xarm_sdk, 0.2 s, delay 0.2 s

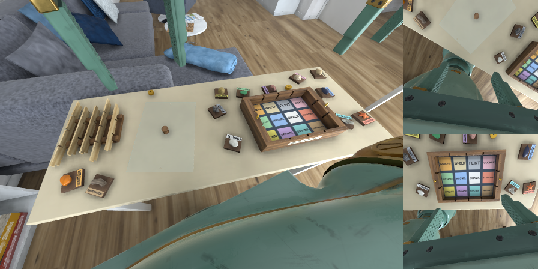R 335 -462 1085, 0 0 -100, 0 -100 0, 110. L 357 -27 1128, 0 0 -100, 12 -99 0, 81. Base. Camera 184 -28 1229, 46 -20 -86, -40 -92 0
right.set_servo_cartesian([335.4, -461.8, 1084.6, 179.9, -0.1, 0.1])
right.set_gripper_position(850)
left.set_servo_cartesian([356.6, -26.6, 1128.3, -180.0, 0.0, 7.1])
left.set_gripper_position(626)
base.move(0.0, 0.0, 0.0)

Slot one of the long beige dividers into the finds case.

right.set_servo_cartesian([335.1, -460.6, 1085.4, 179.9, -0.1, 0.1])
left.set_servo_cartesian([423.3, 36.0, 1063.5, -180.0, 0.1, 50.2])
left.set_gripper_position(232)
